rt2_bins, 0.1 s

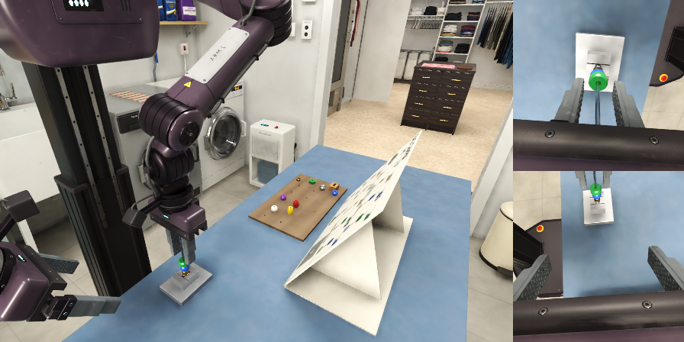R 326 -224 161, 0 67 -74, 100 0 0, 110. L 325 -50 89, 0 0 -100, -100 0 0, 32. Base. Camera 704 -319 510, -52 72 -47, 81 58 0

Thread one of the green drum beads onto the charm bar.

0 128 128 128 128 128 128 0 128 128 128 128 128 128 172 128 128 128
